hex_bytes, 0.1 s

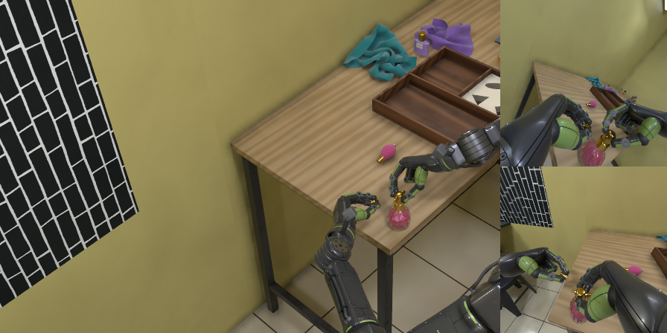R 207 1384 1292, -45 82 -36, -63 0 77, 13, tips 16 34 123, 24 62 125, 7 62 124, -10 43 55, -22 42 50. L 138 1386 1274, 81 34 48, 50 5 -87, 0, tips 16 -39 124, 24 -57 126, 6 -51 125, -10 -43 56, -22 -42 51. Base. Camera 1484, -8 69 72, 99 12 0

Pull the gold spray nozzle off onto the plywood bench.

800800800800800800FFF8008008008008008008008008008008008008008008007DD7AF7FE78A774850FFF80D7D97F37F98147F6803813801800800800800800800800800800
